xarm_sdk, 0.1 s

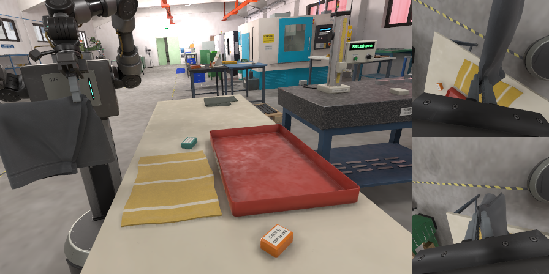R 577 -139 323, 34 0 -94, -94 0 -34, 6. L 577 82 322, 34 0 -94, -94 0 -34, 7. Base. Camera 1392 215 444, -89 29 -35, 33 94 -7
right.set_servo_cartesian([576.9, -139.3, 322.8, -159.8, 0.2, -90.2])
right.set_gripper_position(50)
left.set_servo_cartesian([576.6, 81.6, 321.6, -159.8, 0.1, -90.1])
left.set_gripper_position(55)
base.move(0.0, 0.0, 0.0)

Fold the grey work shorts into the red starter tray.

right.set_servo_cartesian([578.9, -139.6, 322.0, -160.0, 0.2, -90.3])
right.set_gripper_position(34)
left.set_servo_cartesian([578.4, 81.7, 320.9, -160.0, 0.2, -90.2])
left.set_gripper_position(38)
base.move(45.5, 0.0, 0.0)
